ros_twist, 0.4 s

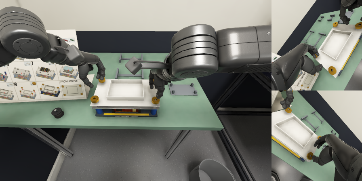R 459 -67 130, 0 -1 -100, 99 13 0, 34, tips 12 23 124, 25 71 125, 6 72 125, -10 40 62, -21 39 55. L 495 158 145, 0 0 -100, -89 46 -1, 34, tips 18 -23 124, 24 -73 125, 6 -71 125, -10 -40 61, -22 -39 55. Base. Head 1 35. Camera 178 2 422, 69 1 -72, 1 -100 0

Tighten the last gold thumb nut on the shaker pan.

right_twist: {linear: {x: 0.062, y: -0.002, z: 0.009}, angular: {x: 0.02, y: 0.01, z: 1.22}}
right_gripper: {position: 0.034}
right_thumb: {thumb_x: 0.004, thumb_y: 0.001, thumb_z: 0.003}
right_index: {index_x: 0.000, index_y: 0.000, index_z: 0.000}
right_middle: {middle_x: 0.000, middle_y: 0.000, middle_z: 0.000}
right_ring: {ring_x: 0.000, ring_y: 0.000, ring_z: 0.000}
right_little: {little_x: -0.001, little_y: -0.001, little_z: 0.004}
left_twist: {linear: {x: -0.114, y: -0.003, z: -0.052}, angular: {x: 0.02, y: 0.00, z: 0.67}}
left_gripper: {position: 0.034}
left_thumb: {thumb_x: 0.000, thumb_y: 0.000, thumb_z: 0.000}
left_index: {index_x: 0.000, index_y: 0.000, index_z: 0.000}
left_middle: {middle_x: 0.002, middle_y: 0.001, middle_z: 0.002}
left_ring: {ring_x: 0.000, ring_y: 0.001, ring_z: 0.006}
left_little: {little_x: 0.002, little_y: 0.000, little_z: 0.005}
cmd_vel: {linear: {x: 0.000, y: 0.000}, angular: {z: 0.000}}
head: {pan: 0.00, tilt: 0.00}
